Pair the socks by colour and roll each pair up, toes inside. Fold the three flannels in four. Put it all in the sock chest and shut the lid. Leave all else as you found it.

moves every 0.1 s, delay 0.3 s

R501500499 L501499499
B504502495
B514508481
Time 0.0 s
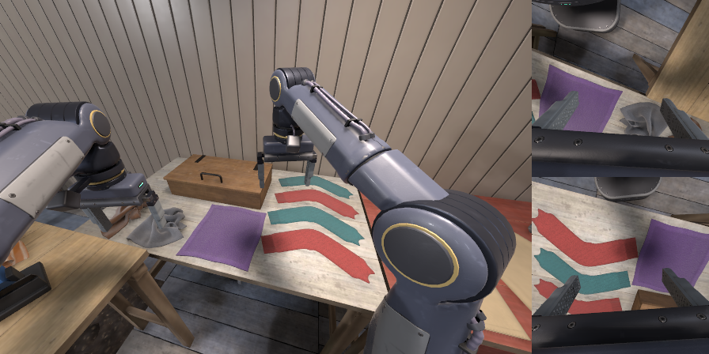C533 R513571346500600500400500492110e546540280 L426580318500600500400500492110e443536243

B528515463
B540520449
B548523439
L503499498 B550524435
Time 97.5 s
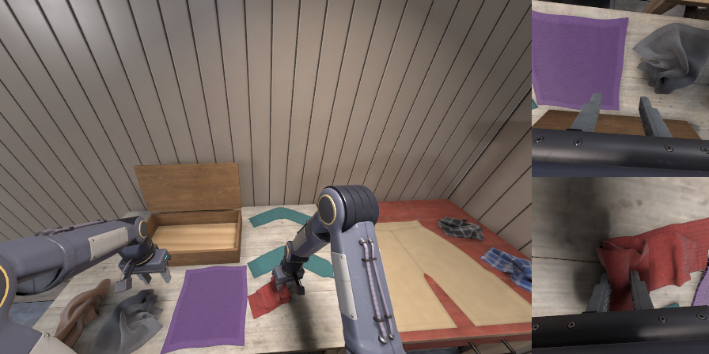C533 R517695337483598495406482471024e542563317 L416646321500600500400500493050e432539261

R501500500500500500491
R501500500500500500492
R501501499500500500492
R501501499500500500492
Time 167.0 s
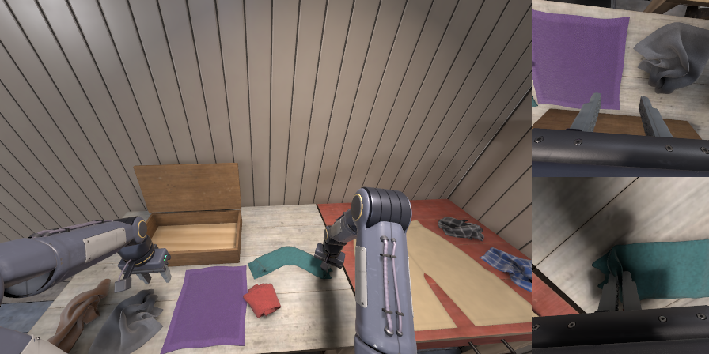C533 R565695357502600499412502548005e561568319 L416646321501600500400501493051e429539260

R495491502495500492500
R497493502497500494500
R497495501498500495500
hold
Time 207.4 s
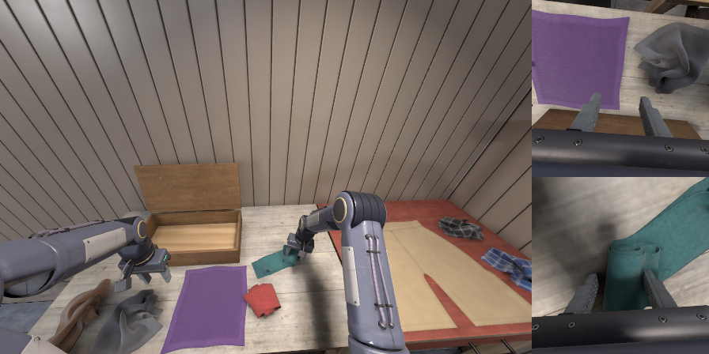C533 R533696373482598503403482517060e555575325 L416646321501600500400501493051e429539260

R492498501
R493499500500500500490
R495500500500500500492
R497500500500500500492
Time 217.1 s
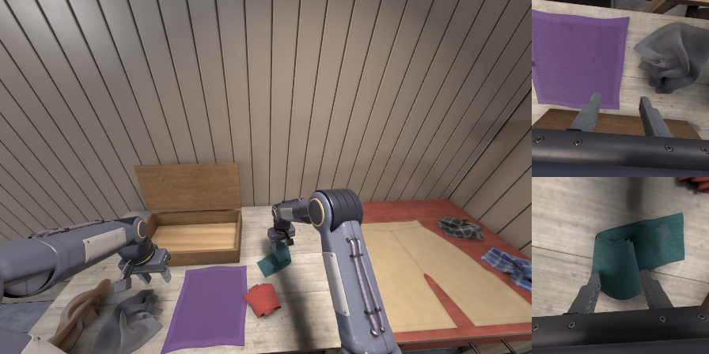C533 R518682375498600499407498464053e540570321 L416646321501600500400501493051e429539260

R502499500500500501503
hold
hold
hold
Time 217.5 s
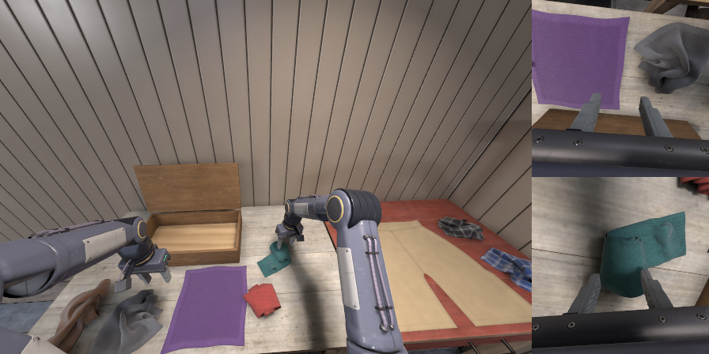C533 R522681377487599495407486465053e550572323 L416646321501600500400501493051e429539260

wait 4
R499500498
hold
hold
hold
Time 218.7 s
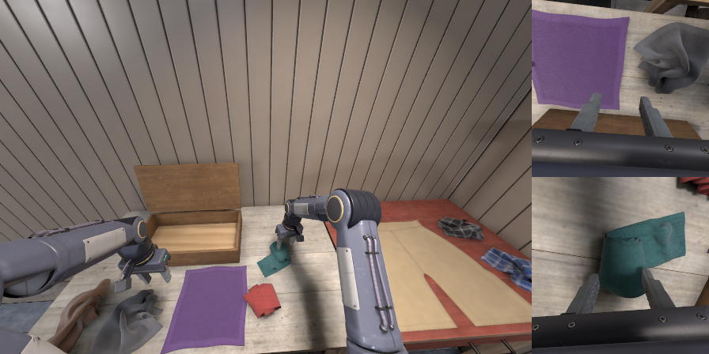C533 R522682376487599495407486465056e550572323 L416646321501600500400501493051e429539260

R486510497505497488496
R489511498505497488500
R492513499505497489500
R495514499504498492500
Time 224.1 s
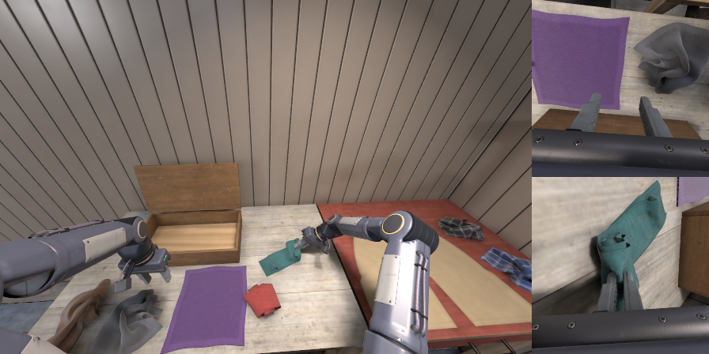C533 R536690380431572506428431504008e590592322 L416646321501600500400501493051e429539260

R500500499500501501500
hold
hold
hold
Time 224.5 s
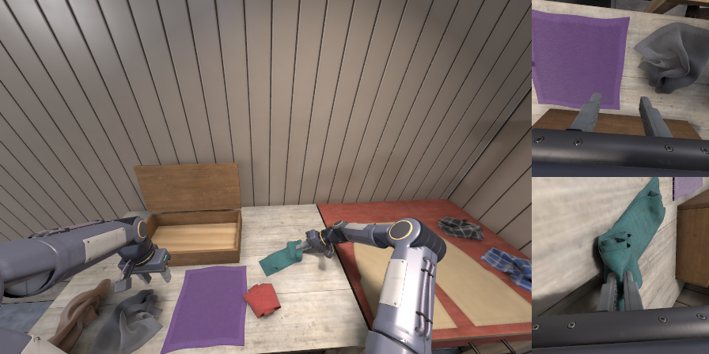C533 R538692380426567509434426507008e595597321 L416646321501600500400501493051e429539260

hold
R500497499500500500520
R500494499
R502495499500500497500
R505498498499499493500
R507499498498499489500
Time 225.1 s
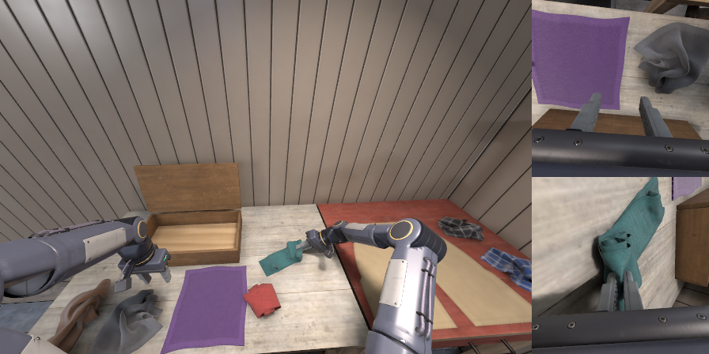C533 R538691380426567509434425508008e595597321 L416646321501600500400501493051e429539260

R508499498498500485504
R508496499498500483500
R507494499498500483503
R505491499498500483500
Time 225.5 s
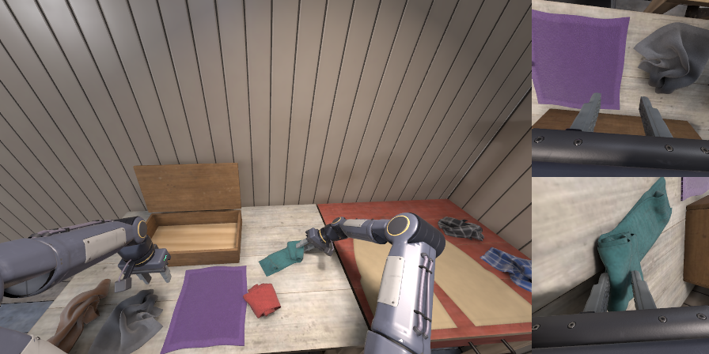C533 R541691379434575507426434509029e592592321 L416646321501600500400501493051e429539260

R502490499498500483504
R499488499498500482500
R498488499498500482503
R496489499498500483500
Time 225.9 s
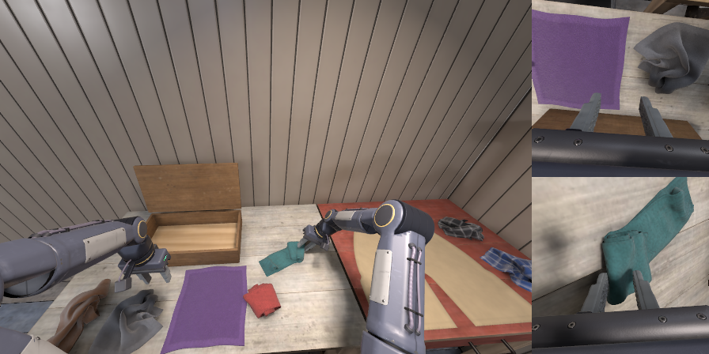C533 R543688379455589505412454510036e581581322 L416646321501600500400501493051e429539260

R495492500498500483505
R491494501498500483500
R488496501498500483504
R487496501499500485500
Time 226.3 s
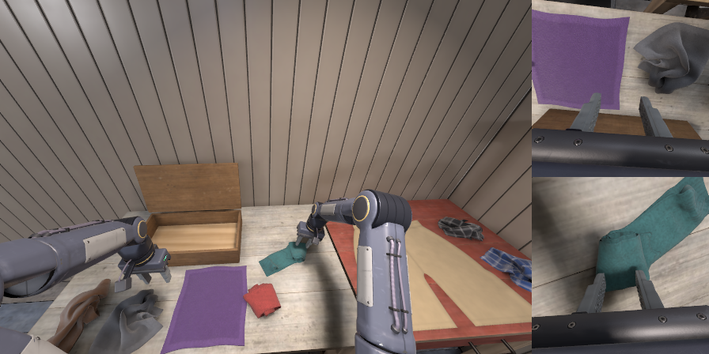C533 R542684379479598502403479511044e565572322 L416646321501600500400501493051e429539260

R487497500499500487500
R489498500499500490500
R492499500499500493500
R496499500500500496500
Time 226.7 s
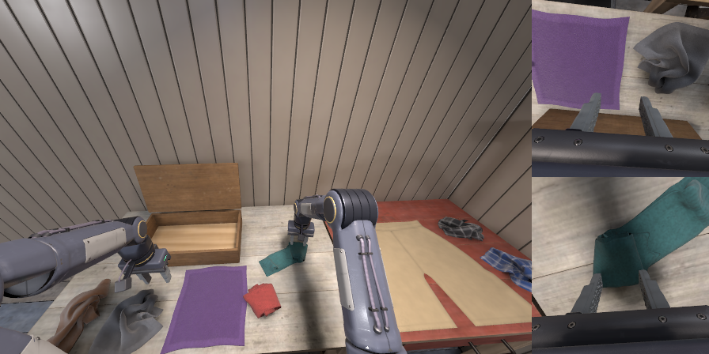C533 R538682380502600500401502512048e547571322 L416646321501600500400501493051e429539260

hold
hold
hold
R501504498500498499500
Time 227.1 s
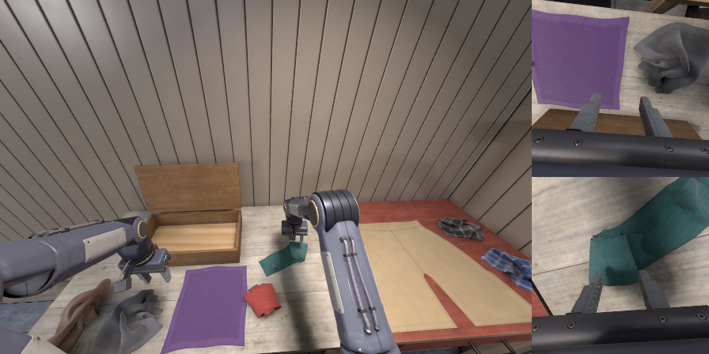C533 R534682380511599499401511512048e538572322 L416646321501600500400501493051e429539260

R501510497500497499500
R501517496500495497500
R502520496500494496500
R501519496500494497500
R501517498500494498500
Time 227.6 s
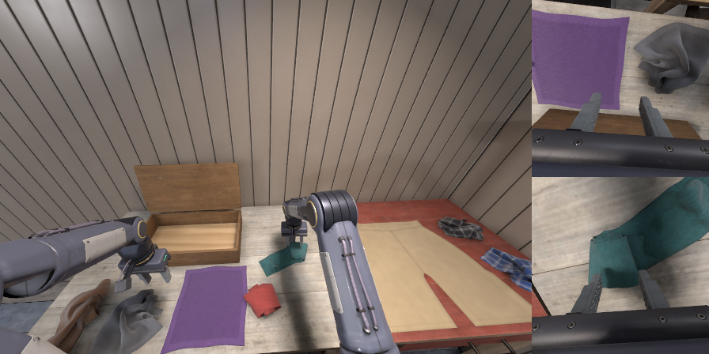C533 R534684380512599499401512509048e537573323 L416646321501600500400501493051e429539260

R500513499500496499500
R499510499500497499500
R499506500
R499504500500499500497
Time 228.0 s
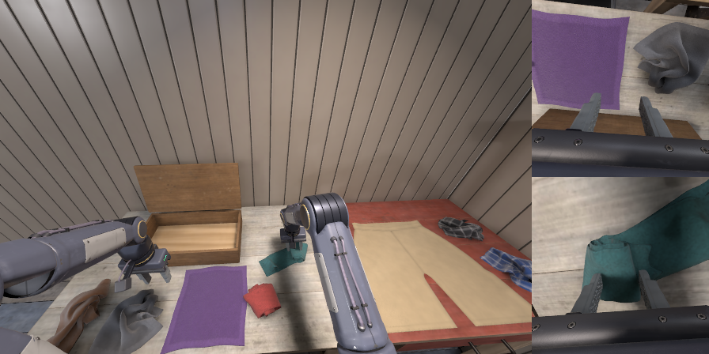C533 R535692379516599500401516501048e534577325 L416646321501600500400501493051e429539260

R499502499500499500496
R500501499500499500490
hold
R501500499500500500506
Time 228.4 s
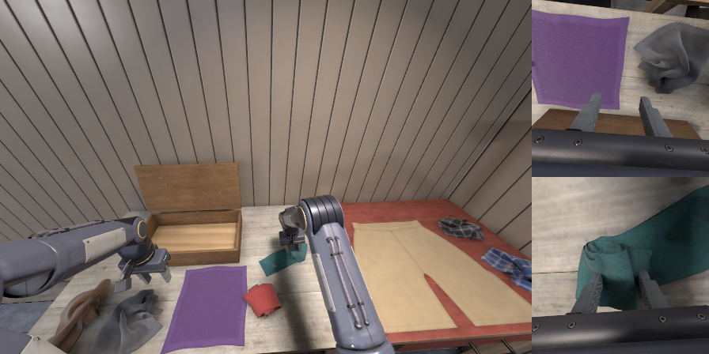C533 R534695379517599500402517498048e533580327 L416646321501600500400501493051e429539260

hold
hold
hold
R503500499
R506499499500500500490
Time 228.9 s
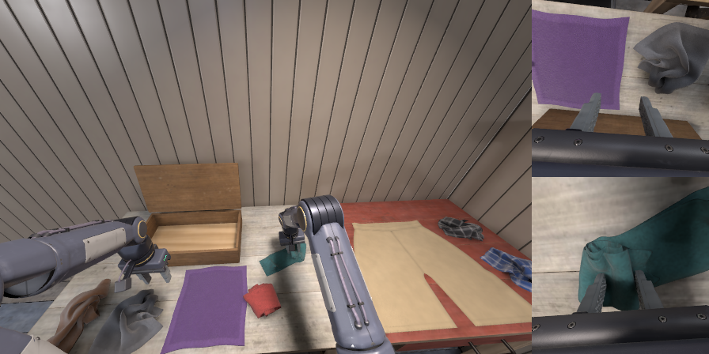C533 R534696379517599501402517497038e533580327 L416646321501600500400501493051e429539260

R508499499500500500490
R508499499500500500490
R508499499
R507498500500500500490
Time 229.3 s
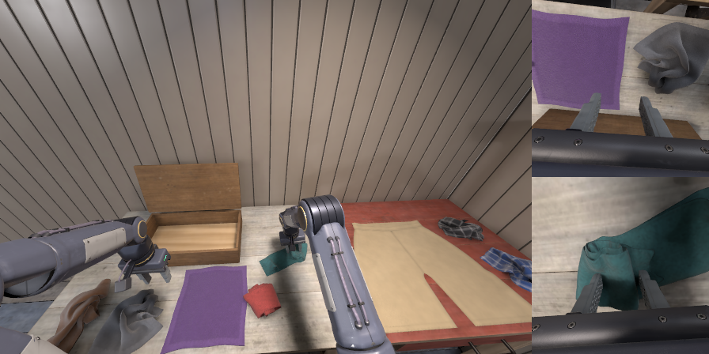C533 R535695379517599500402517497048e534579327 L416646321501600500400501493051e429539260

R505498500500500500490
R503499499500500500490
R502499499500500500490
R501499499500500500490
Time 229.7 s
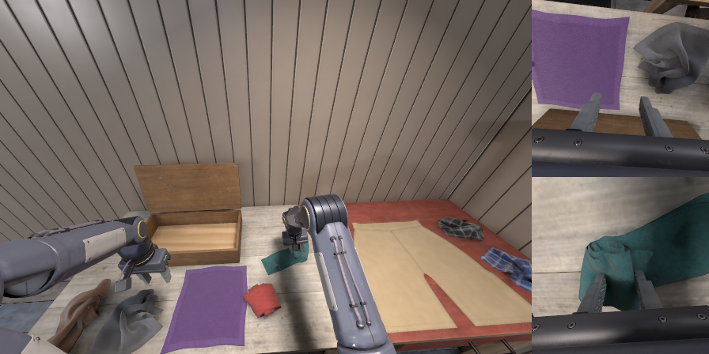C533 R538695379517599500402517497038e536579327 L416646321501600500400501493051e429539260

R500499500501500500490
R500500499501500500491
R500500499500500500493
R500499499500500500495
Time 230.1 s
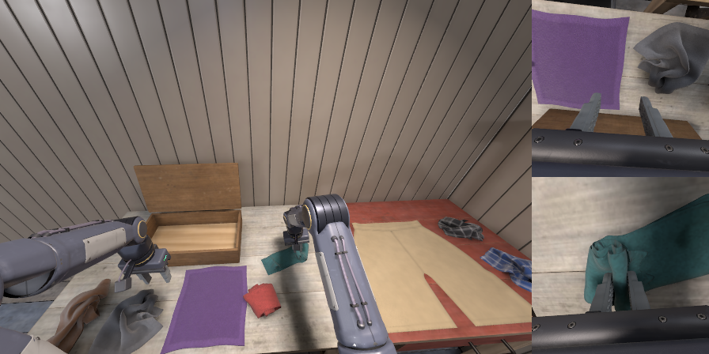C533 R539695379517599500402517497018e536579327 L416646321501600500400501493051e429539260

hold
hold
hold
hold
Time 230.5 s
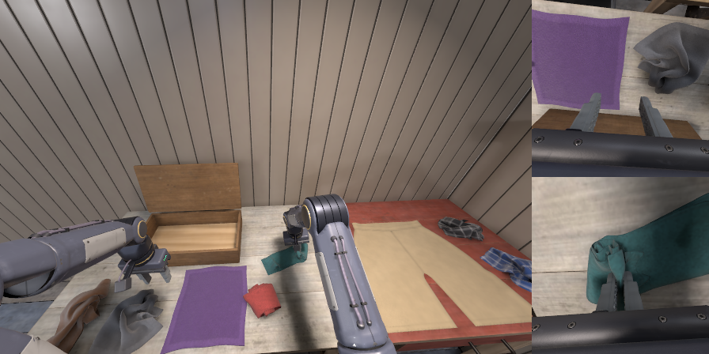C533 R539695379517598501402517497008e536579326 L416646321501600500400501493051e429539260

R501498499500502503500
R502494499500503507500
R505490498500505511500
R506489497500507514500
R507489497501508516500
R508490497502509516500
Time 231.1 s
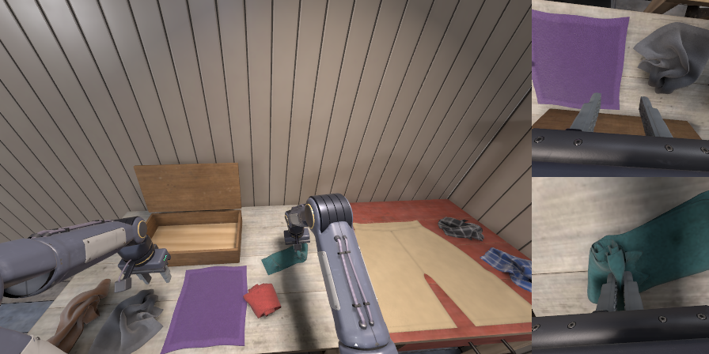C533 R539694379513599500401513499008e539578326 L416646321501600500400501493051e429539260

R510490497502510515500
R510491496502510514500
R511492495503510514500
R512494495503510514500
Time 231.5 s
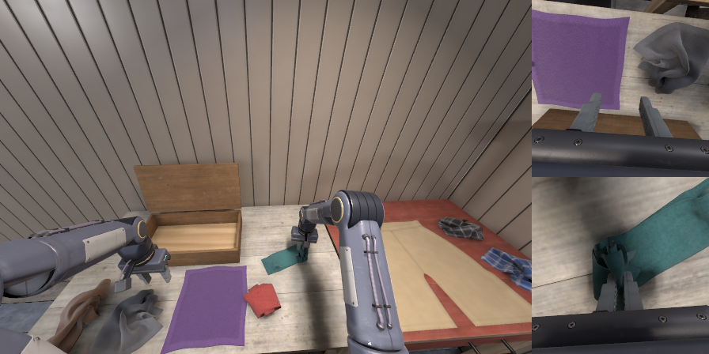C533 R542689378491600502401491511008e555573324 L416646321501600500400501493051e429539260

R512496495503510514500
R511499495504510514500
R511501494505511514500
R511502495505511513500
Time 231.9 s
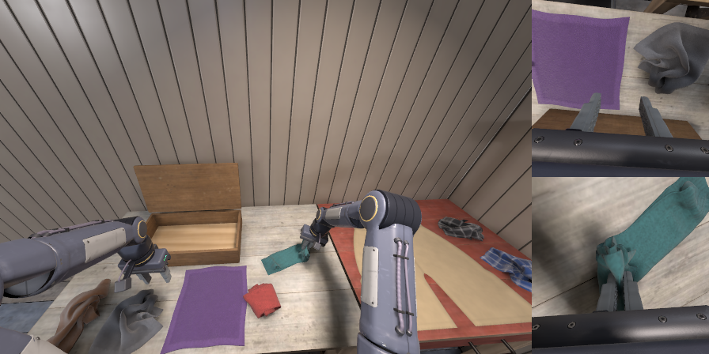C533 R546686377472596508407471524008e570572320 L416646321501600500400501493051e429539260

R511503495505510512500
R511504495506510512500
R511506494506509512500
R510507494506508511500
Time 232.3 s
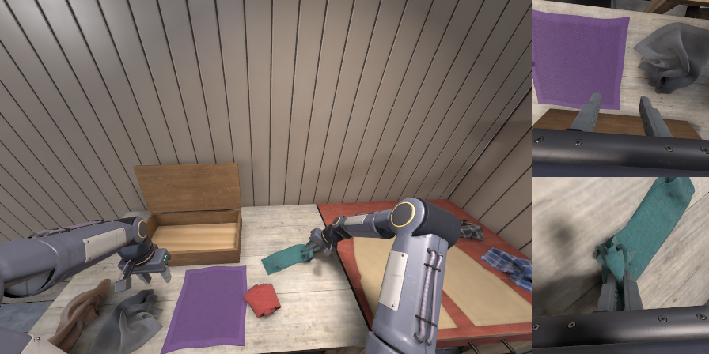C533 R551687375456588519420452535008e586575315 L416646321501600500400501493051e429539260

R509508495506507509500
R508508496505506508500
R506506497504505506500
R504504497503504504500
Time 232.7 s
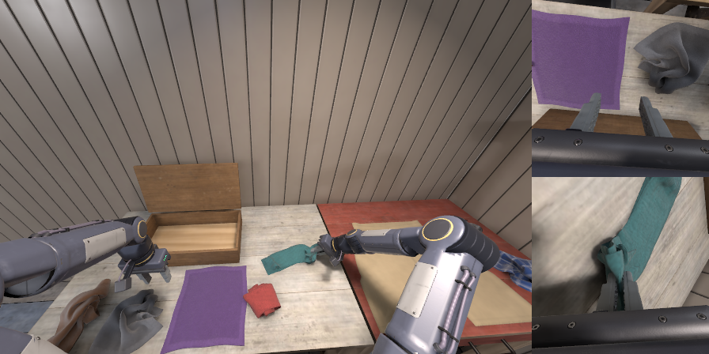C533 R556689373446577533434436540008e603583307 L416646321501600500400501493051e429539260

R501502498
hold
R499499500500500501500
hold
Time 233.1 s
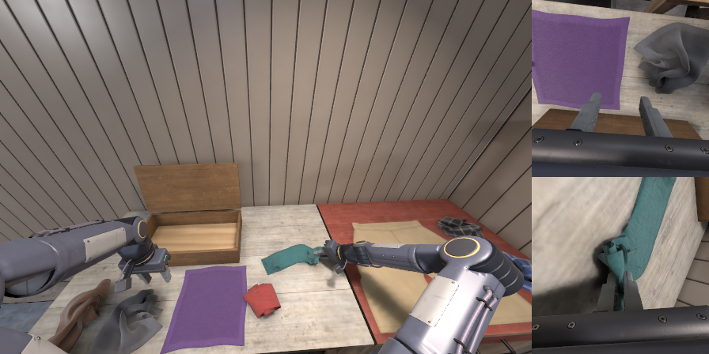C533 R558692372442570542443429541008e612591301 L416646321501600500400501493051e429539261

hold
hold
hold
hold
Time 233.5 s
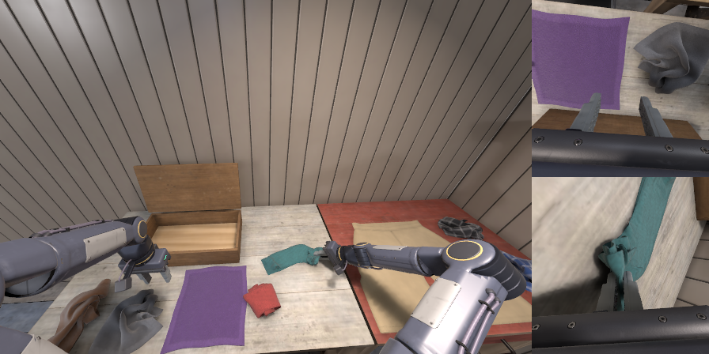C533 R559693372441569542444428541008e613592301 L416646321501600500400501493051e429539261

R499498499
hold
R499499499
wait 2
R500496499500500500518
R500494499
R502495498499500498500
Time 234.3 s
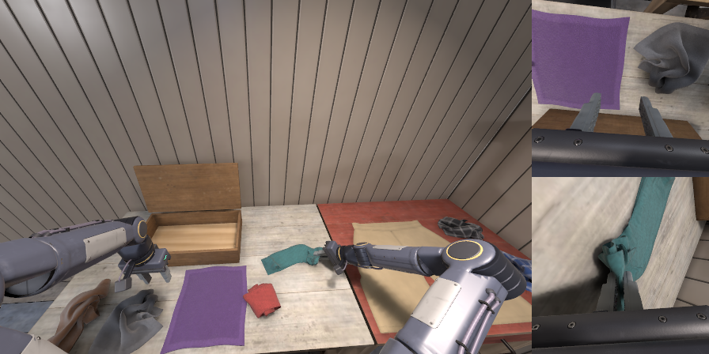C533 R558692372441569542444428541008e613592301 L416646321501600500400501493051e429539261

R504498496497500495519
R505499496494499491500
R506498496492499489505
R505494497491499487500
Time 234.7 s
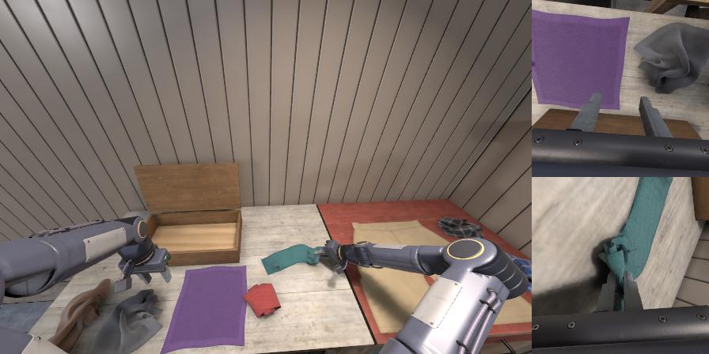C533 R559691372442570542443429541009e612590301 L416646321501600500400501493051e429539261

R504492497490499486503
R501489498490498485500
R500488499490498485504
R497487501490498485500
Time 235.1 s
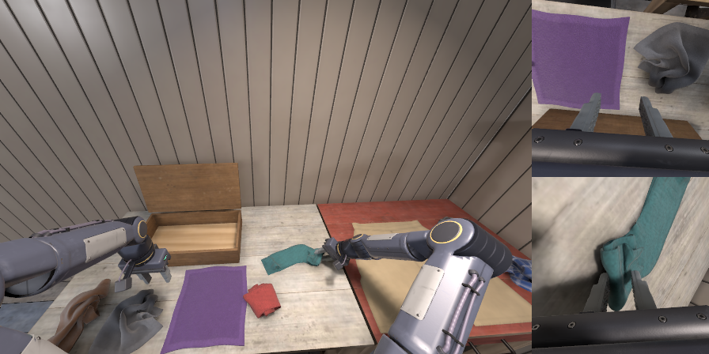C533 R561690370453582533433442547028e600579307 L416646321500600500400501493051e429539261

R495488502490498485504
R492490503491498485500
R490492505491497485503
R488495507492497487500
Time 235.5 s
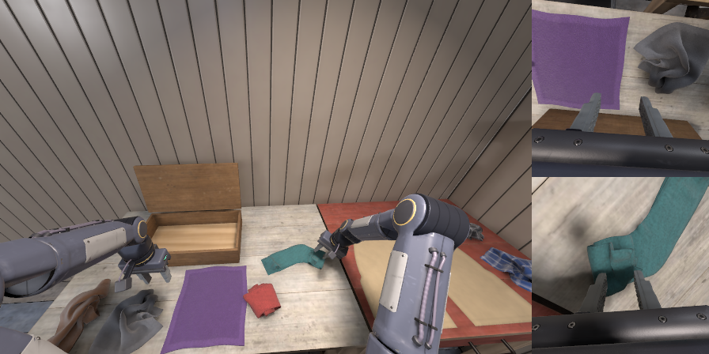C533 R561686370471594519422465552035e579567313 L416646321500600500400501493051e429539260

R487496507493498489500
R488497506495499492500
R491498504497499494500
R496499502
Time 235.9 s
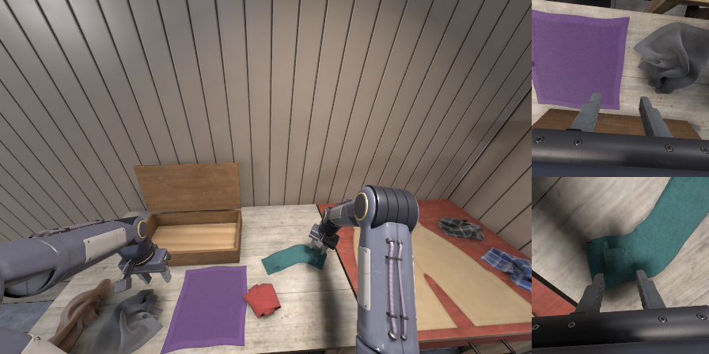C533 R558683373491599506415489552042e559565318 L416646321501600500400501493051e429539260

hold
R500499499500500500500
hold
R500500499
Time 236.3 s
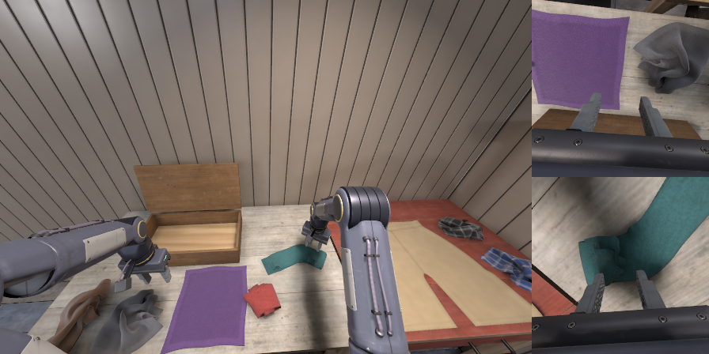C533 R554682375500600500414500551042e551567320 L416646321501600500400501493051e429539260

R504503497
R507506494
R511510491
R514513489500500500497
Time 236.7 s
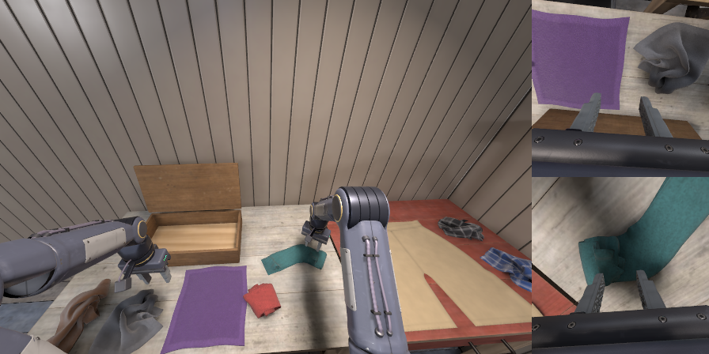C533 R554682375500600500414500551042e550567320 L416646321501600500400501493051e429539260

R513515490
R510515492
R506514495
R504515496
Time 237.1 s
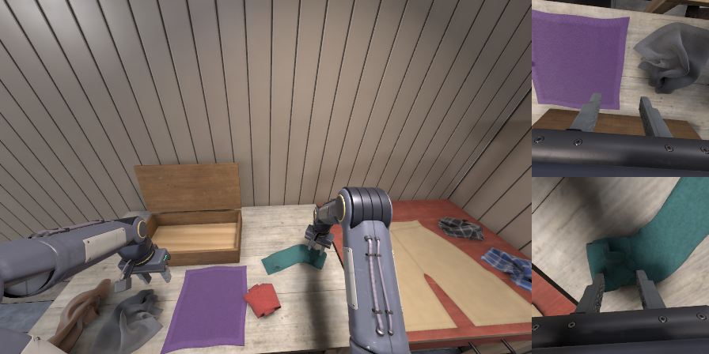C533 R558686372500600500414500551042e553568320 L416646321501600500400501493051e429539260

R502513497
R501510499
R500506499
R500504499
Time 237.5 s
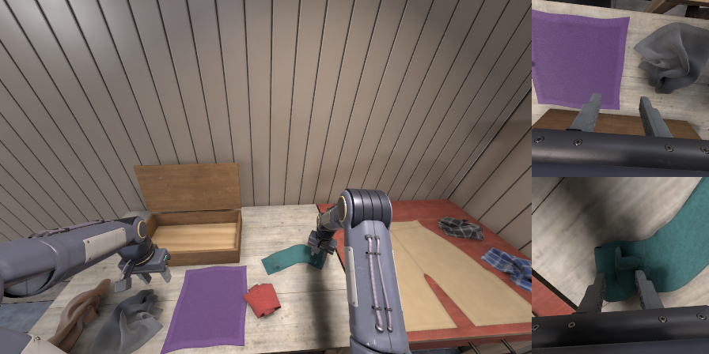C533 R561693370500600500414500551039e555571323 L416646321501600500400501493051e429539260

hold
hold
R501500499
hold
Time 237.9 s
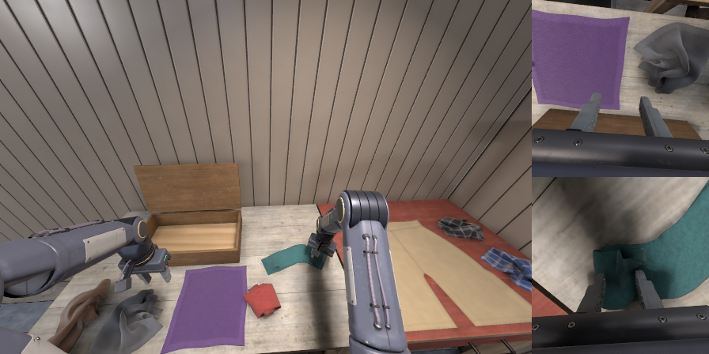C533 R561696369500600500414500551039e555573324 L416646321501600500400501493051e429539260

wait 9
R501501499500500500492
R503500498
R504500497500500500490
R505500496
R505501496500500500490
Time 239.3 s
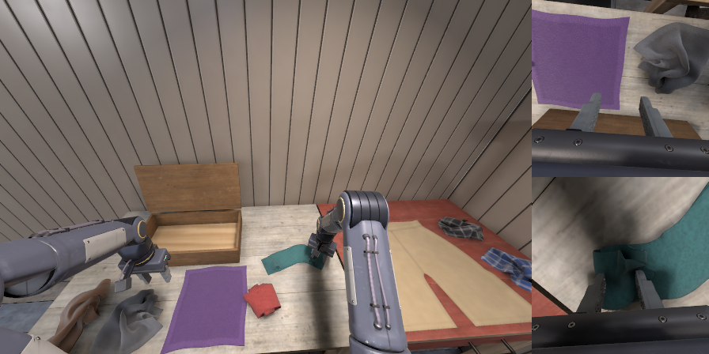C533 R561696369500600500414500551039e555573324 L416646321501600500400501493051e429539260

R505500496500500500490
R505500497500500500490
R504500497499500500490
R503500497499500500491
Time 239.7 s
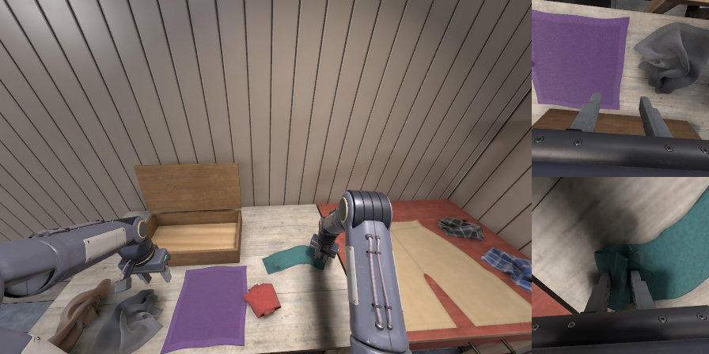C533 R563696368500600500414500551021e557573324 L416646321501600500400501493051e429539260

R502500498500500499494
R501500499501500499495
R500500499500500500500
hold
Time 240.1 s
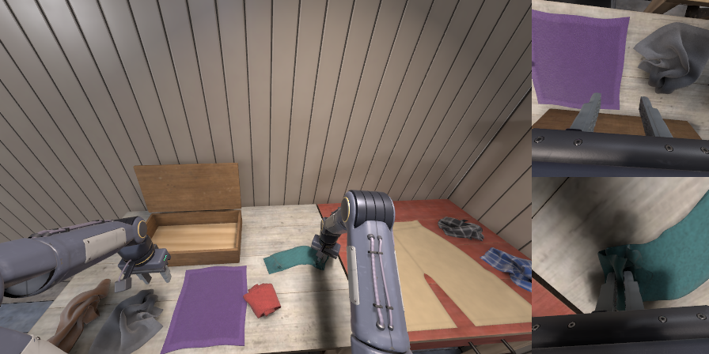C533 R565696367500600499414500551008e558573324 L416646321501600500400501493051e429539260

hold
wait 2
R501497499499500498500
R500494500498500496500
R499491501496500493500
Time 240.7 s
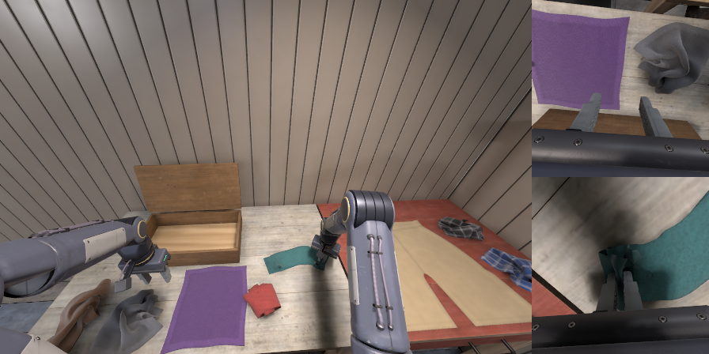C533 R565696367500600500414500551008e558573324 L416646321501600500400501493051e429539260

R498489500495500490500
R498489500493500488500
R498491501492500487500
R498493501493500487500
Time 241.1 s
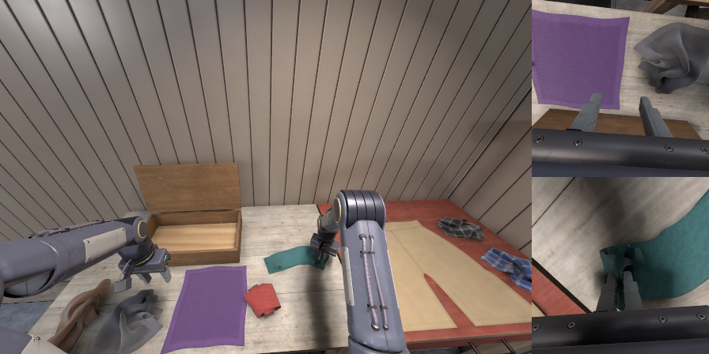C533 R565694368507600495414509551008e553573324 L416646321501600500400501493051e429539260

R497495501494500489500
R497496500495500491500
R499498500496500494500
R500499500498500497500
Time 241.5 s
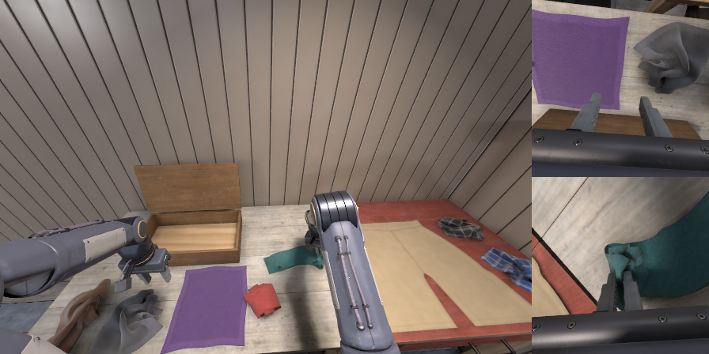C533 R564690368525596485418529549007e540575325 L416646321501600500400501493051e429539260

hold
hold
hold
hold
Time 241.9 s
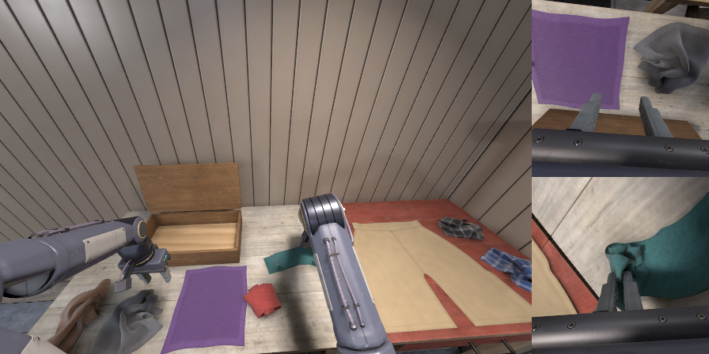C533 R563690369532593481420537548007e534579326 L416646321501600500400501493051e429539260

hold
R501500499
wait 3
R500496499499500497500
R500493499497500494500
R498489499495500491500
R497486500493499489500
R497485501493499488500
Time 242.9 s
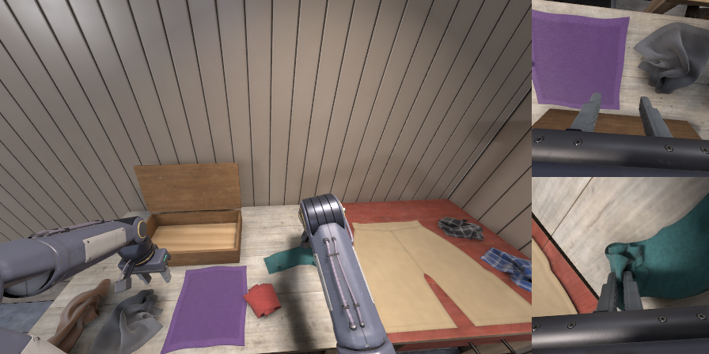C533 R563689369533592480421539547007e533579326 L416646321501600500400501493051e429539260

R497487501494500489500
R498491500495500492500
R499494500497500495500
R500496500498500497500
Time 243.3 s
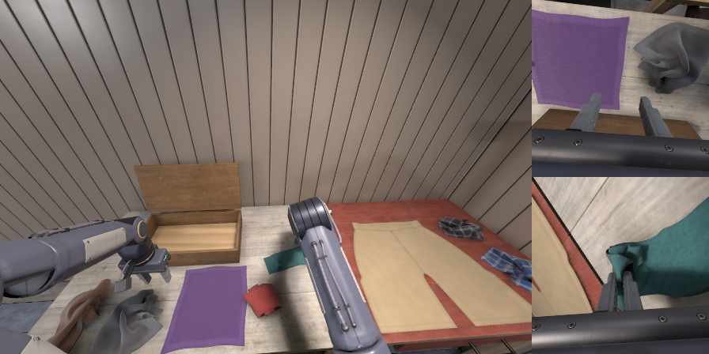C533 R562684369546584473427554543007e526583326 L416646321501600500400501493051e429539260

hold
hold
hold
hold
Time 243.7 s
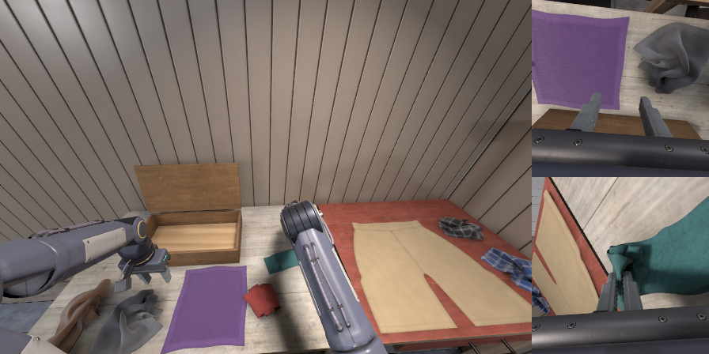C533 R561681369553579469432562540007e523586327 L416646321501600500400501493051e429539260

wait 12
R501501498499500498500
R502502497497500494500
R503504497494500490500
R504505498493501487500
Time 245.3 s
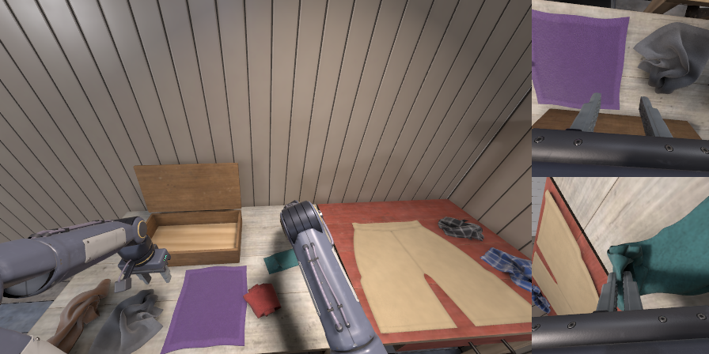C533 R561681369554578468433562540007e523586327 L416646321501600500400501493051e429539260

R504507498493501487500
R503507498493500489500
R499507499495500493500
R496508501497500495500
